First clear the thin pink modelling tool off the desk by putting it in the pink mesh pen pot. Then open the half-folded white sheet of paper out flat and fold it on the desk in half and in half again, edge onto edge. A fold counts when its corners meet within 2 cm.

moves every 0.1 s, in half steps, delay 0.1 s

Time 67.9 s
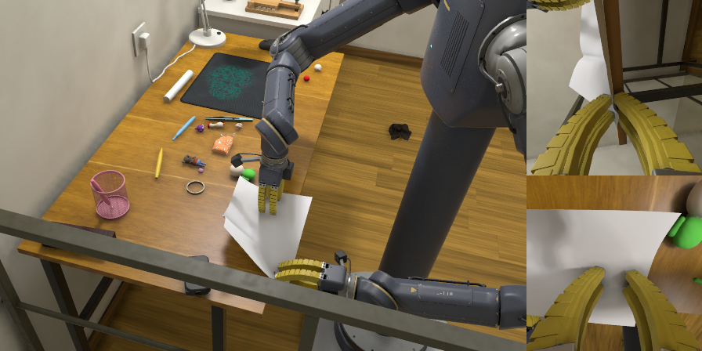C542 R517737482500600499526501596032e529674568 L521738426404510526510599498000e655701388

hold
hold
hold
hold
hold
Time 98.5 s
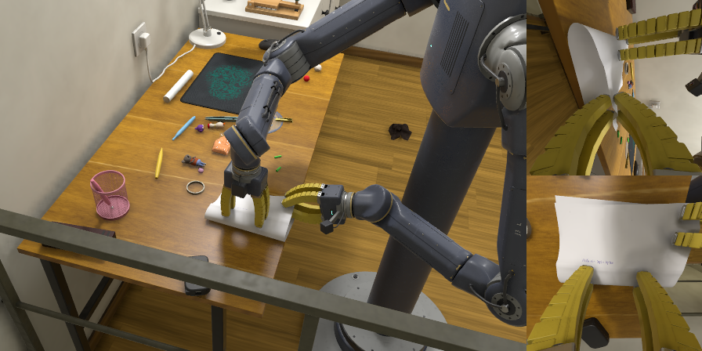C542 R500730463501600501593500463067e525669545 L527731477410531530471405511000e639709397

R497532497 L500504500
R499520498
L500502500
R500510500
hold
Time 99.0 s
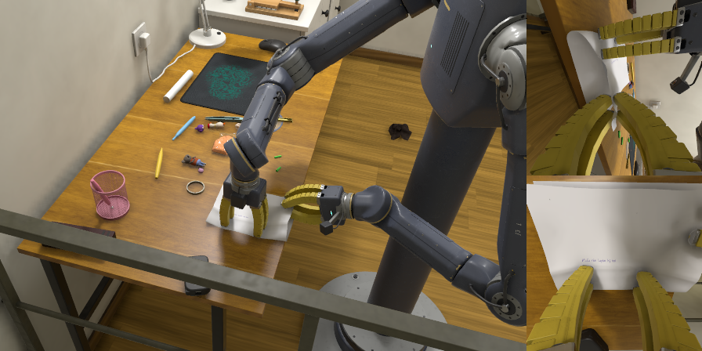C542 R500737462500600500593500464067e527672543 L527732477410531530471405511000e639709397

hold
hold
hold
hold
hold
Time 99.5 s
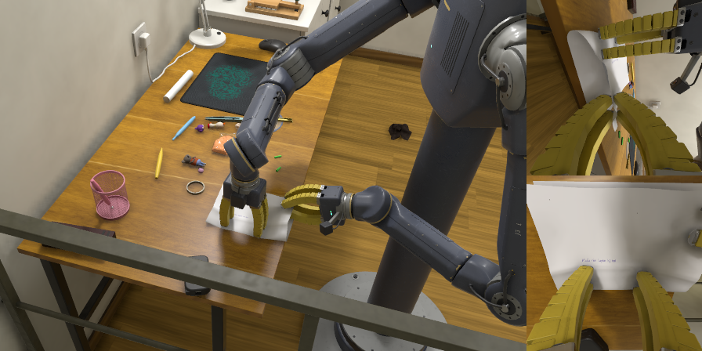C542 R500737462500600500593500464067e527672543 L526732477410531530471405511000e639709397

hold
hold
hold
hold
hold
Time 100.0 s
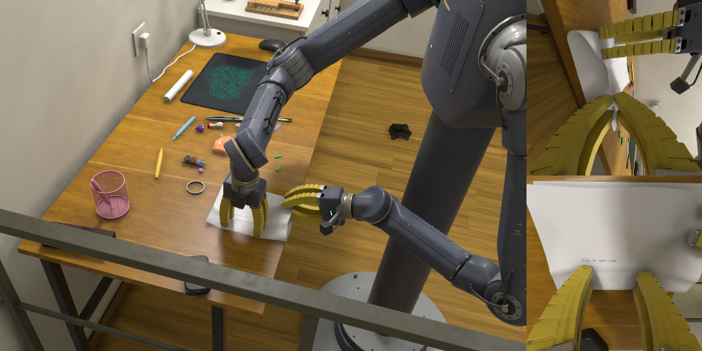C542 R500737462500600500593500464067e527672543 L527732477410531530471405511000e639709397

hold
hold
hold
hold
R500508500500500500505
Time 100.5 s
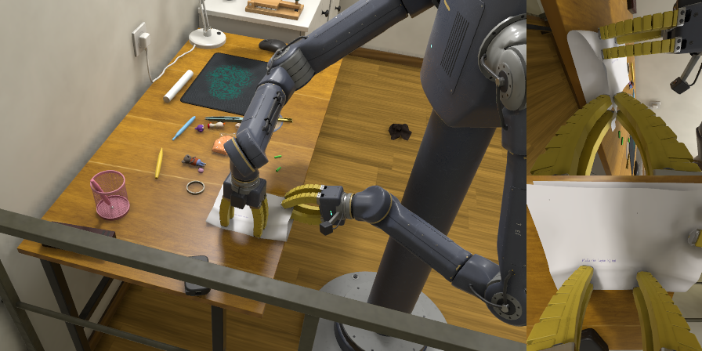C542 R500737462500600500593500464067e527672543 L526732477410531530471405511000e639709397

R500498500500500500503
R498484501
R486466504500494500500
R472458505500488500500
R461482508500486500500 L500500500
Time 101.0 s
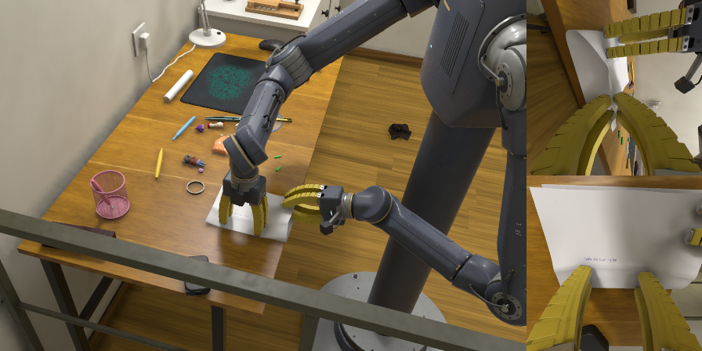C542 R499733462500600500594500465071e526670544 L527732478410531530471405511000e639709397

R459512509500490500500
R471532508
R486534502
R500528500
R500518500
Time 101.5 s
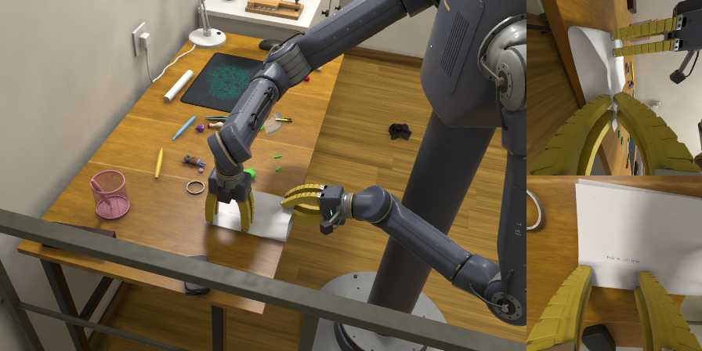C542 R491736464501600500596500472071e525669543 L527732478410531530471405511000e639709397

hold
hold
hold
hold
hold
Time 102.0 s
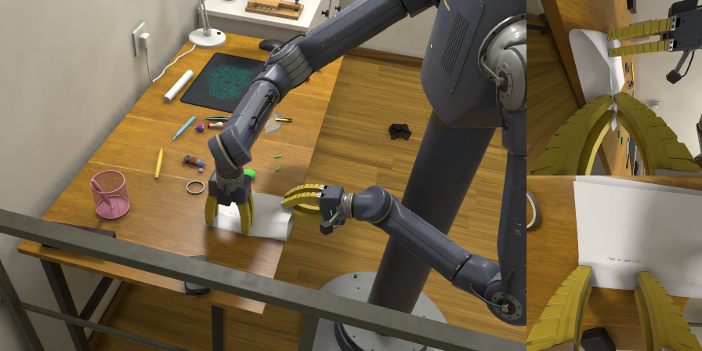C542 R491737464500600500596500472072e526670542 L527732478410531530471405511000e639709397

R500496500500500500503
R504482499
R519466495500500500503
R539458490
R562470484
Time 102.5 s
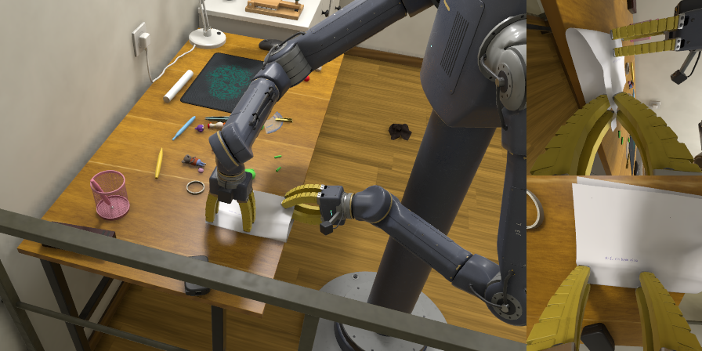C542 R493733464500600500596500472076e525669543 L527732478410531530471405511000e639709397

R575488480
R575510480e517524494
R564526483
R541536489
R517536494
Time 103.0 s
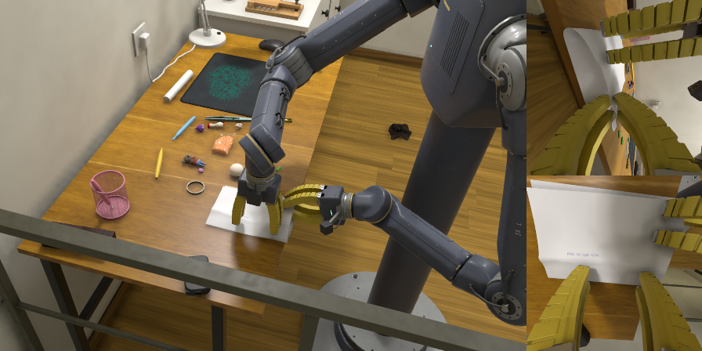C542 R509732459500600500596500472075e527672543 L527732478410531530471405511000e639709397

R502528499
R500518500
hold
hold
hold
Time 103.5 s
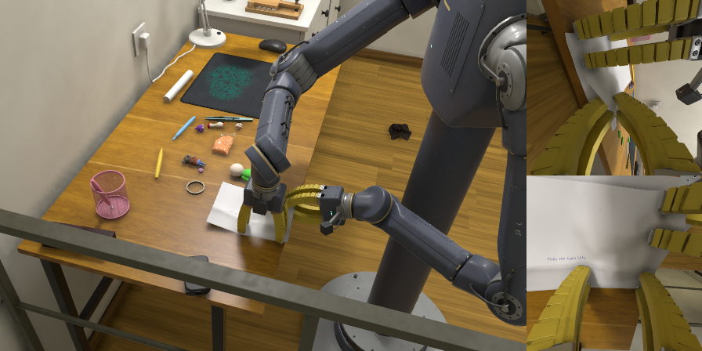C542 R512737458500600500596500472076e529675542 L527732477410531530471405511000e639709397

hold
hold
L501498502500500500521
hold
L500496500
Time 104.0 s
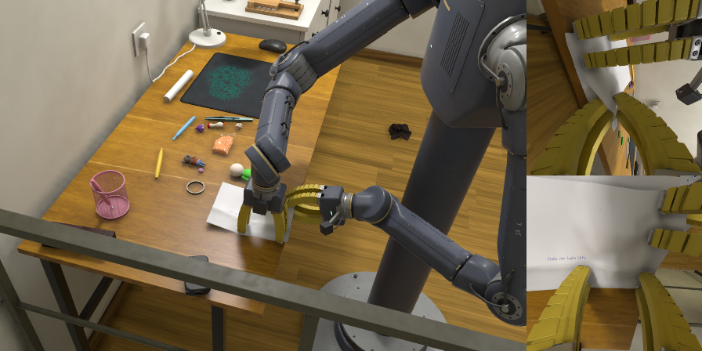C542 R512737458500600500596500472076e529675542 L527732477410531530471405511000e639709397

L500494500
L500492500
L504492499
L523492492
L546488486e535484476
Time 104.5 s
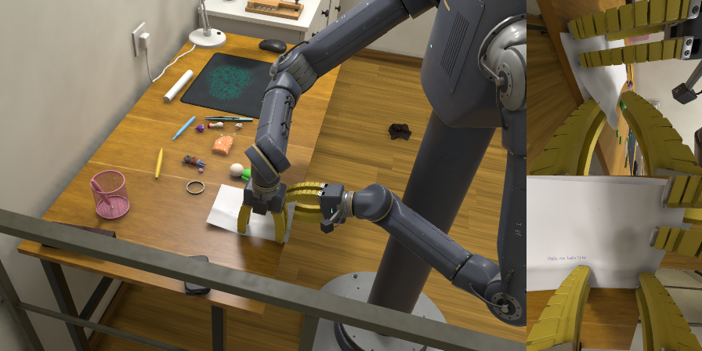C542 R512737458500600500596500472076e529675542 L527731478410531530471405511024e639709397

L567486480e554476469
L571484477e565472473
L561488480
L540492487
L519496493
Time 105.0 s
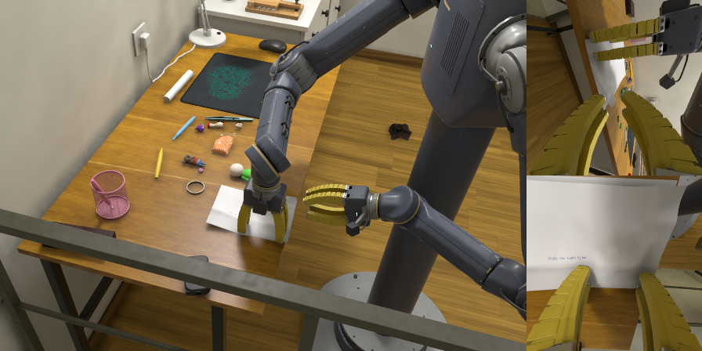C542 R512737458500600500596500472076e529675542 L542727473410531530471405511024e652703390

hold
L500500500
hold
R501508502500500500503 L500502500502500499540
R501498502 L499502496510494497540
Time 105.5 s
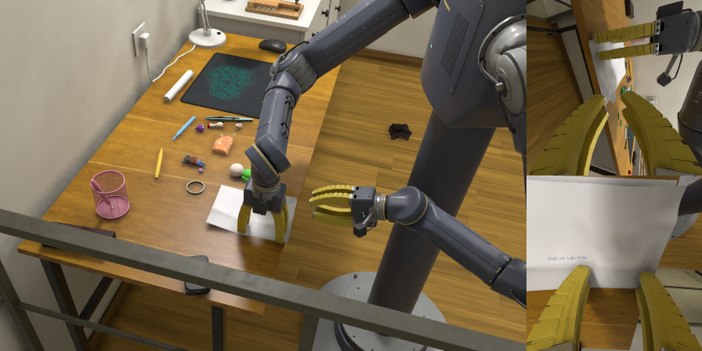C542 R512737458500600500596500472076e529675542 L545727472410531530471405511024e655702390

R501486502 L498504494521488494540
R500462500500502500500 L500510492543474491540
R501446502500506500500 L498514486560464486540
R504448507500520500500 L499516482575458485540
R510466514500536500500 L496518476581458485530
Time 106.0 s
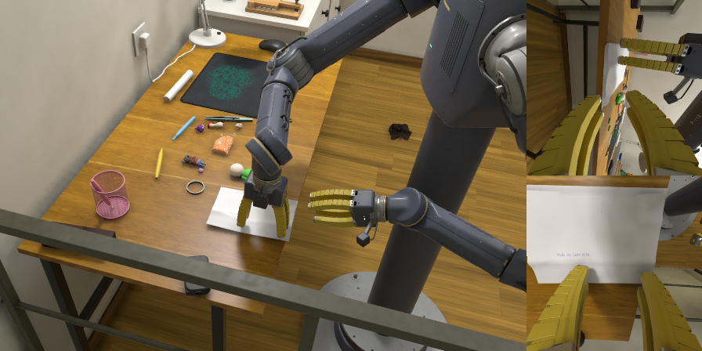C542 R512729459500600500595500469080e525670544 L544729469407530522465411472053e669702406

R515478517500548500500 L497520474585458486500
R515484519499554498500e495494520 L496518470586460488500
R515486519501558498497e495494520 L496516468589464491500
R516486521501558498497 L495516466587468494500
R516488521500558500500 L492514463589470493500
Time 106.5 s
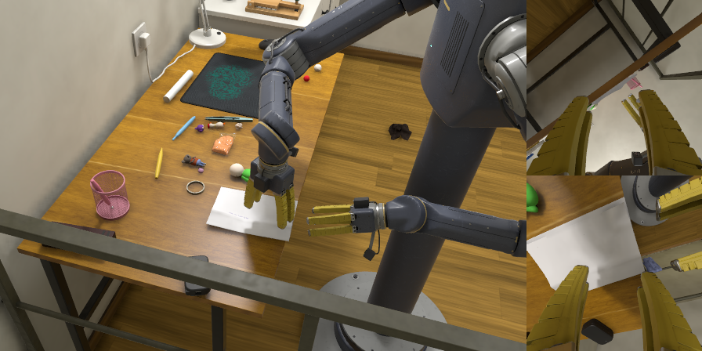C542 R516723463500600500571500430080e523667550 L543734462405528512478465409077e680699431

R518488520500558500500 L492512463590472495500
R520494522502558499500 L492510461592476495500
R519498524501558498500e497496521 L491508459592478497500
R519502524499558498500e502502524 L488504455592482497500
R519504524500556500500e502502524 L491504457594486496500
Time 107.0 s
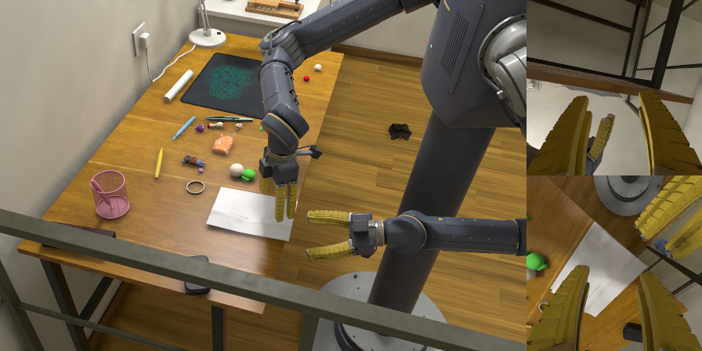C542 R520721468499600500531500405078e522665554 L541736453404525512498537407077e680700432

R519504524500556500500e500498523 L490502455594490494500
R518504522500554500500e499498521 L490502455593492492500
R515504519500542500500e500498516 L489500457587496492500
R509502512499528498500e501500510 L490500461579498492500
R505502505499514498500 L492500471559500495500
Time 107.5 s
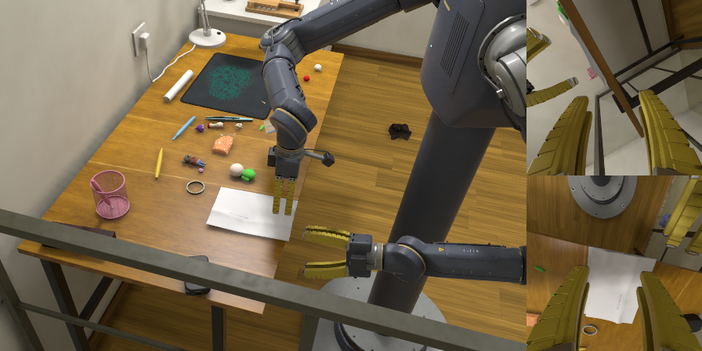C542 R525722474499600500484500401078e522665560 L538737441404518521510594466077e675700412

L495500481536500497500
L497500490516500498500
hold
L501500502
hold
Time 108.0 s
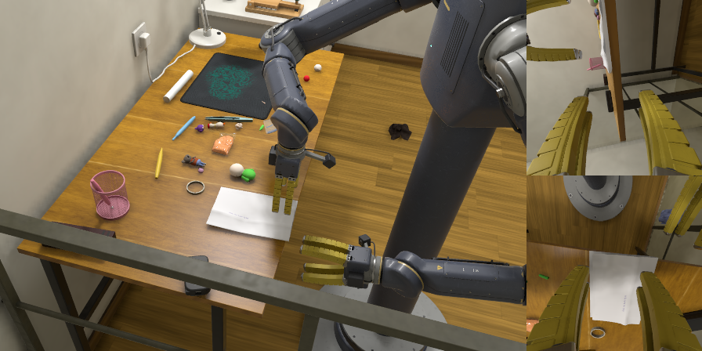C542 R525723474500600500478500402078e522665561 L537737437404514526514599496077e671699400

R498500501501500502476
R488504503502500508500
R477510506504500515500
R461520508507500525500
R449526509507498533500
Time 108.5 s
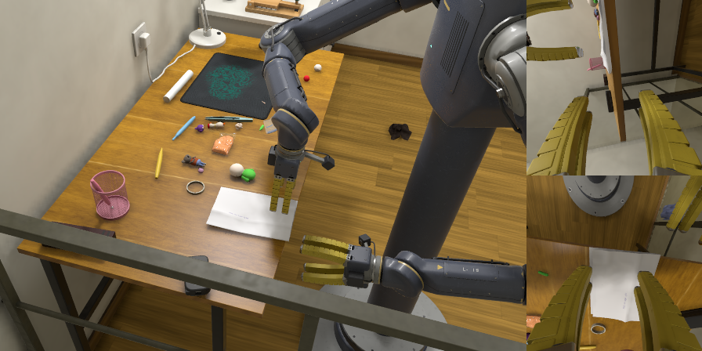C542 R523724475494600501478500402065e522665561 L537737437404514526513599496077e672699401

R453536510506498530500
R465540509503500520500
R479542506
R488538503
R494528502
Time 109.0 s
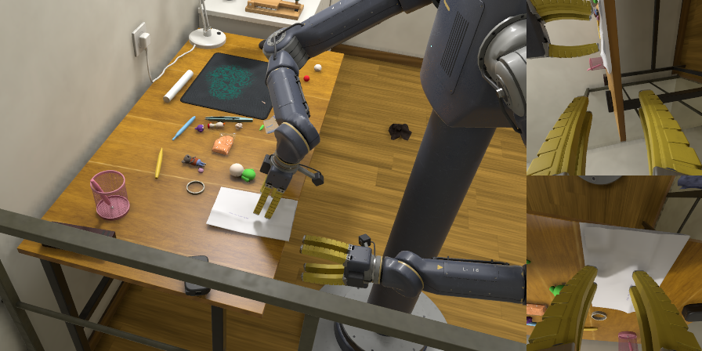C542 R513733477475597506479500402055e525669560 L537737437404514526513599496077e672699401

R498516501
R500508500
hold
R500508500501494502500
R499508498501488502500
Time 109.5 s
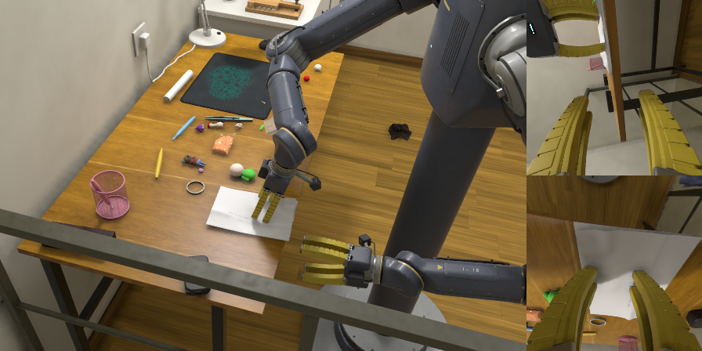C542 R512736477475597505479500402055e526671560 L537737437404514526513599496077e672699401

R501508496500476500500
R502508493500462500500
R504508491500450500500
R506508490500442500500
R506508490500438500500
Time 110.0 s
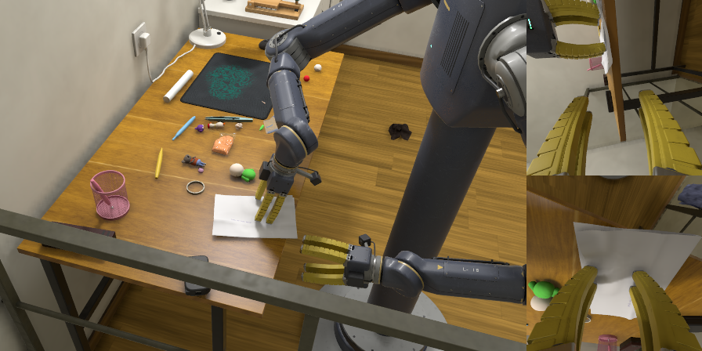C542 R513736476474597499505500400055e526670562 L537737437404514526513599496077e672699401

R506508490500436500500
R505508488500436500500
R505508488500436500500
R505508488500438500500
R505508488499438498500
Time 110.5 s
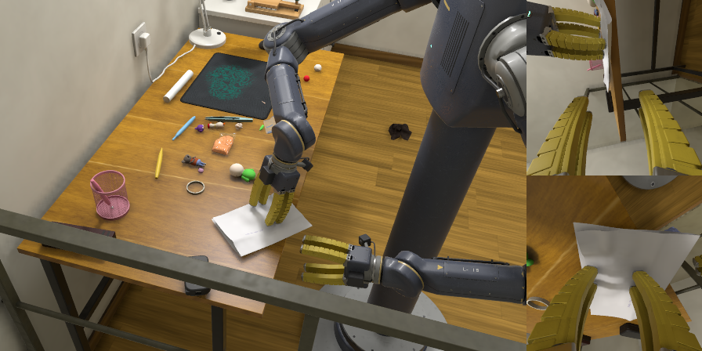C542 R514736473478597486557501418055e524667566 L537737437404514526513599496077e672699401

R506508490499436498500
R506508490498438501500
R506508490498446501500
R506508492500454500500
R505508495500468500500
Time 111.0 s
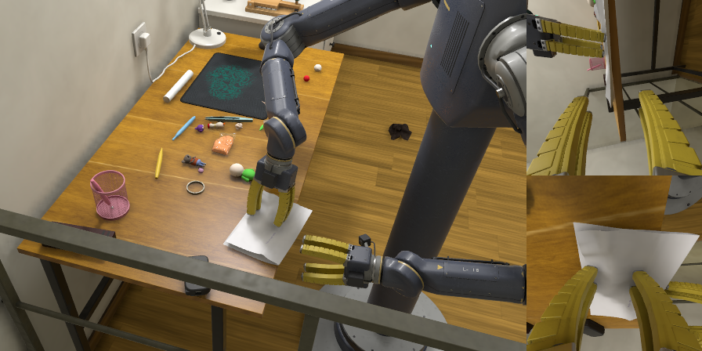C542 R515736470488597477590500457055e522663568 L537737437404514526513599496077e672699401

R503508497500480500500
R502508499499490498500
hold
R501508502500498500500
hold
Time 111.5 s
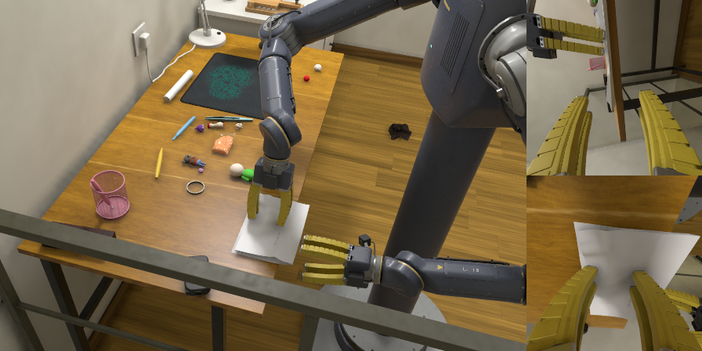C542 R515736469493597475596500473055e521662568 L537737437404514526513599496077e672699401

L498500501500500500460
L487500507500500500460
L475502517500500500460
L463502526
L458502530500500500460
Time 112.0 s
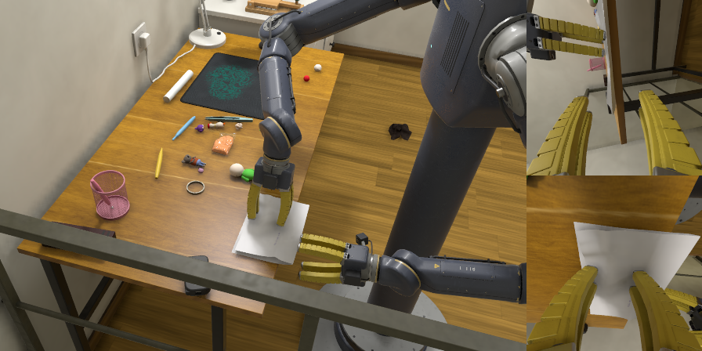C542 R515736469493597475596500473055e521662568 L534737439404514526513599496075e670700402

L462502529500500500460
L470504520500500500460
L484502510500500500460
L495500503
hold
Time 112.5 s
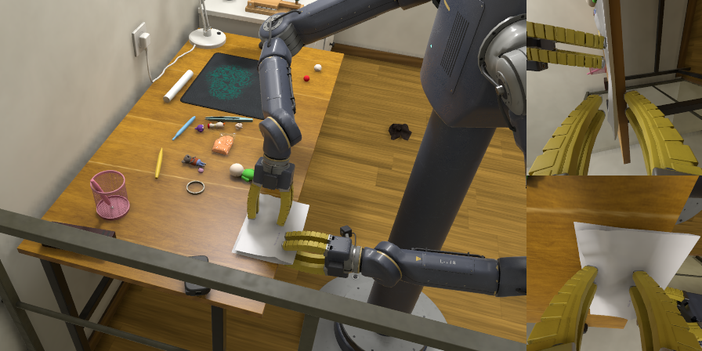C542 R515736469493597475596500473055e521662568 L526737445404513526513599496029e663705408

hold
hold
L500500500
hold
hold
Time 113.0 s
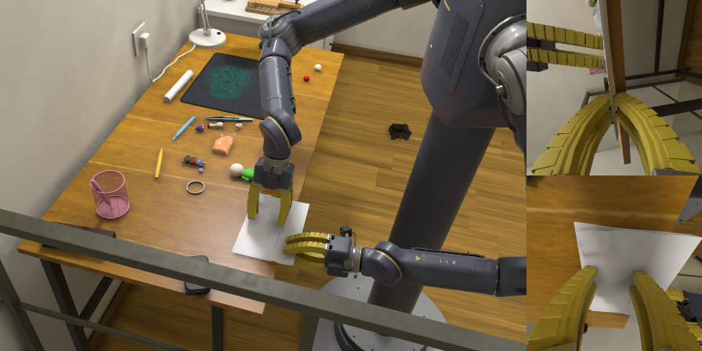C542 R515736469493597475596500473055e521662568 L526737445404514526513599496001e663705408

hold
hold
hold
hold
hold
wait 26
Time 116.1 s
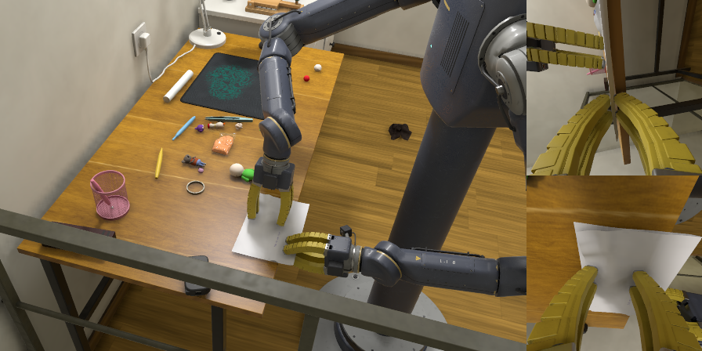C542 R515736469493597475596500473055e521662568 L526737445404514526513599496001e663705408

hold
hold
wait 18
L500500500494500502500
L500498500485502506500
L501490502471504514500
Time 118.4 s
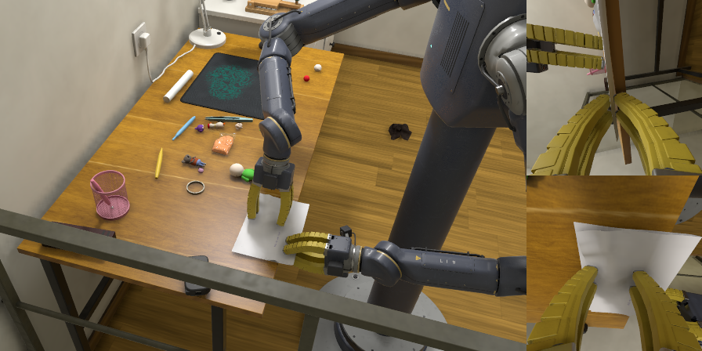C542 R515736469493597475596500473055e521662568 L526737445404513526512599493001e663705408

L501480504458504519500
L503470510443504527500
L502464514433504530500
R497508503 L499464521423506528500
R493508504 L497466528413504525500
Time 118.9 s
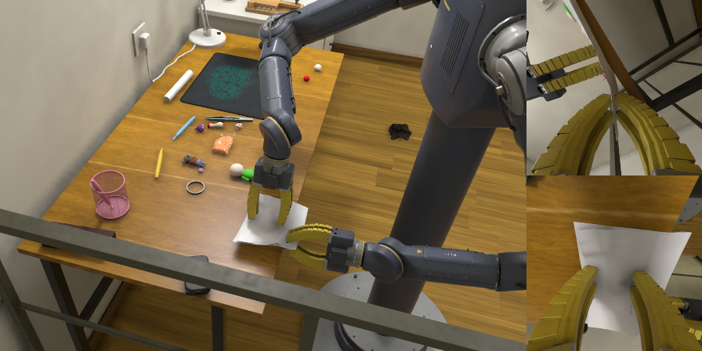C542 R515736469493597475596500473055e521662568 L527730447403504525490585449001e664705412

R487508505 L495470536411504523500
R481508507 L492474541413504523500
R479508507 L488482542417502522500
R481508507 L490490542425502520500
R483508506 L494494539434502517500
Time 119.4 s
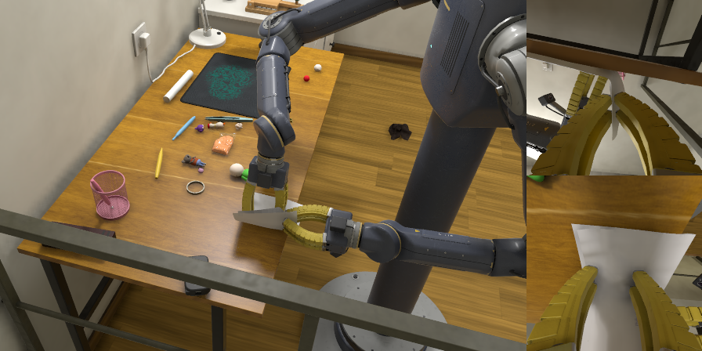C542 R511736470493597475596500473055e521661568 L525724457403503525476521405001e665707421

R485508506 L495498530447502512500
R489508505 L495502522463502508500
R493508504 L497502513477502506500
L500502506488502503500
hold
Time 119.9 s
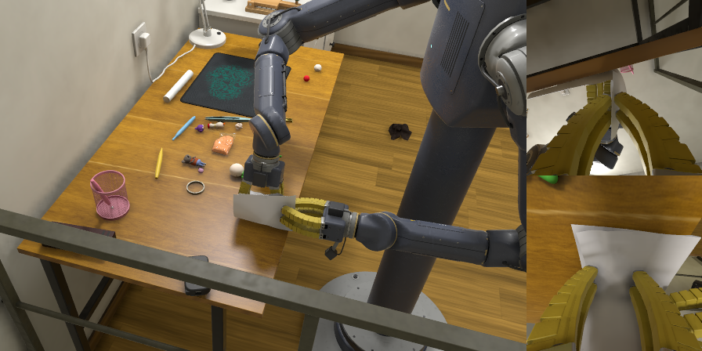C542 R509736470493597475596500474055e520660569 L524724463404503526474483405001e664708427

L499500498500500500500
hold
L500500500
R499506504500500500503
R500496508
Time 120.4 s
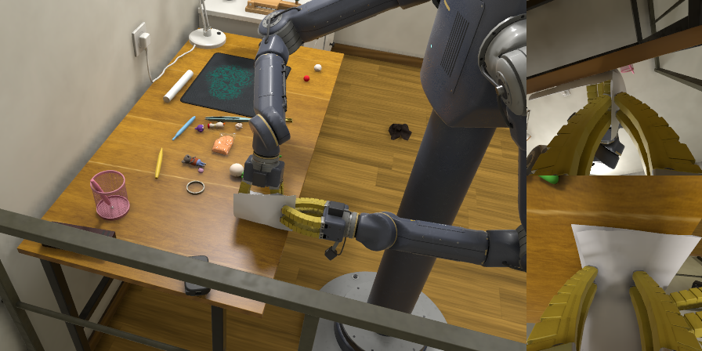C542 R509736470493597475596500474055e520660569 L524724463404503526474482405001e664708427

R501480512
R504454522500500500503
R507432533 L500500500498500501500
R510418547502500499500 L501502502488500501500
R511412551508500498500 L502504506474500503500
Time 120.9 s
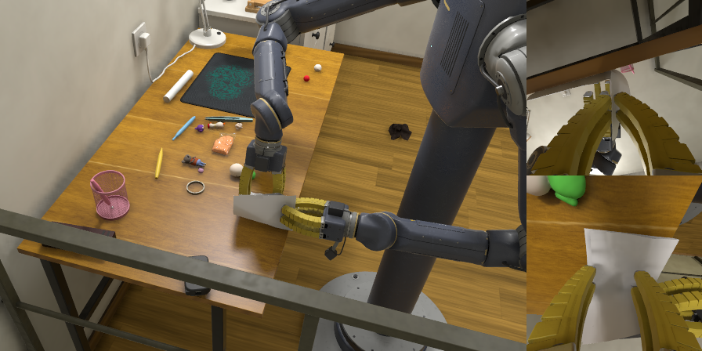C542 R510725476493597475596500474060e519655574 L524724463404504526474481405001e664708427

R504414530521500494500 L503506512454502508500
R495422505534500489500 L504508515437504510500
R491438490534498489500 L504510515426506511500
R492458492527498493500 L506508515424506510500e487502460
R497480497517500495500 L504510515424508510500
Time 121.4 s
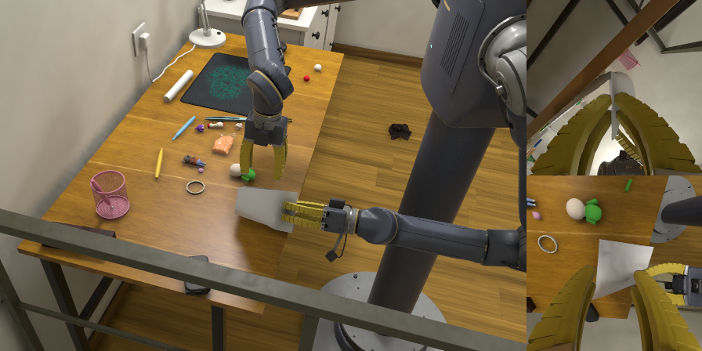C542 R510706481498600495597500474059e509633570 L525726466404509526475436427001e664708426

R499492496 L503514510423510508500
L503516510423512506500
L503518510425514505500
L503518512433512505500
L503518512445510502500
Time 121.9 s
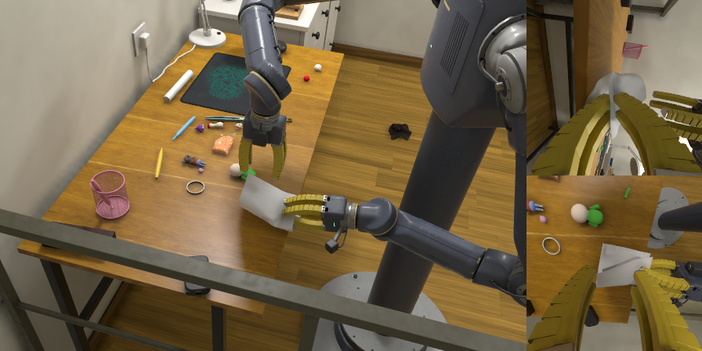C542 R510705480500600500597500474059e507628564 L526730470405520525478403492001e650708403

L504516514467506498500
L504512514488502495500
L503510512498500494500
L502506508501500496500
hold
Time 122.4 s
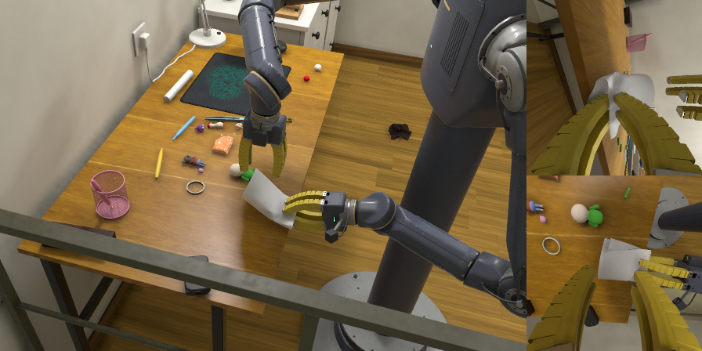C542 R510705480500600500597500474059e507628564 L527733472406525524476403507001e647708401

hold
hold
hold
hold
hold
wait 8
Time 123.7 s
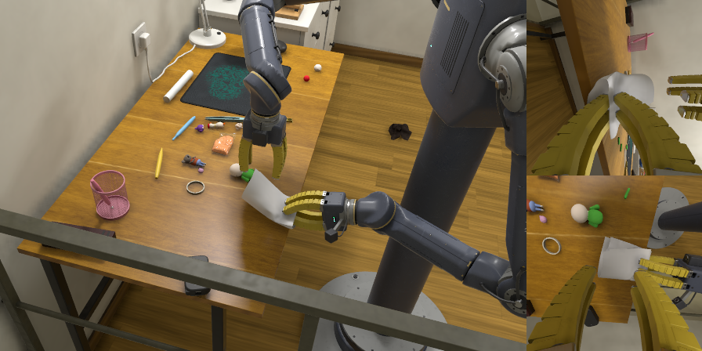C542 R510705480500600500597500474059e507628564 L527733473407526524475403507001e646709401

hold
hold
hold
hold
hold
hold
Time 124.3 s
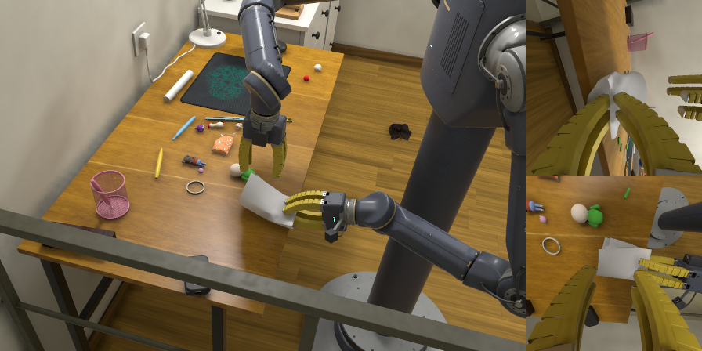C542 R510705480500600500597500474059e507628564 L527733473407526524475403507001e646709401

hold
hold
hold
hold
hold
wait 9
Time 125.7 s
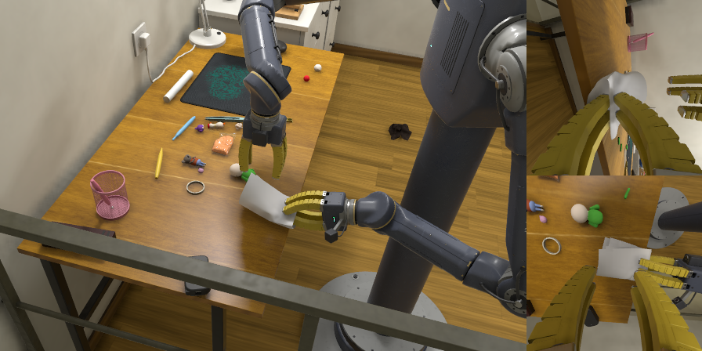C542 R510705480500600500597500474059e507628564 L527733473407526524475403507001e646709401

hold
hold
hold
hold
hold
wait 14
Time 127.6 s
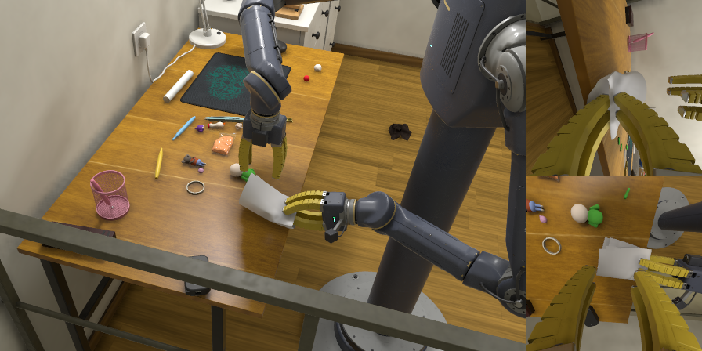C542 R510705480500600500597500474059e507628564 L527733473407526524475403507001e646709401

hold
hold
hold
hold
hold
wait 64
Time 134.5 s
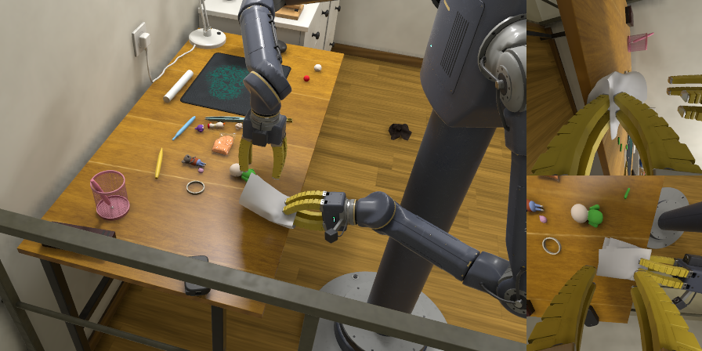C542 R510705480500600500597500474059e507628564 L527733473407526524475403507001e646709401

hold
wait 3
R493514481502500499463
R488530464504500499500
R485546452506500498500
R484552455506500498500
